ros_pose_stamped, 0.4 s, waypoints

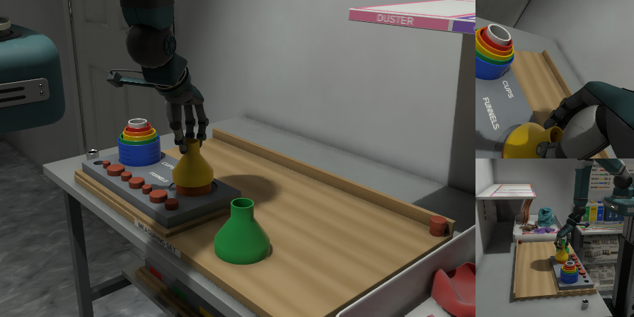R 473 182 141, 4 -4 -100, 90 44 2, 20, tips 15 28 124, 22 60 125, 4 65 126. Base. Camera -62 -587 477, 61 71 -37, 76 -65 1
pose: {position: {x: 0.4726, y: 0.1816, z: 0.1411}, orientation: {x: 0.530, y: 0.848, z: -0.006, w: 0.027}}
gripper: {position: 0.0199}
thumb: {thumb_x: 0.0151, thumb_y: 0.0276, thumb_z: 0.1241}
index: {index_x: 0.0216, index_y: 0.0599, index_z: 0.1249}
middle: {middle_x: 0.0037, middle_y: 0.0651, middle_z: 0.1256}
base: {forward: 0.0000, left: 0.0000, turn_left: 0.000}

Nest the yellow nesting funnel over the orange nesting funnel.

pose: {position: {x: 0.4724, y: 0.1808, z: 0.1388}, orientation: {x: 0.529, y: 0.848, z: -0.007, w: 0.029}}
gripper: {position: 0.0049}
thumb: {thumb_x: 0.0153, thumb_y: 0.0391, thumb_z: 0.1211}
index: {index_x: 0.0212, index_y: 0.0558, index_z: 0.1237}
middle: {middle_x: 0.0038, middle_y: 0.0583, middle_z: 0.1236}
base: {forward: 0.0002, left: 0.0000, turn_left: 0.000}
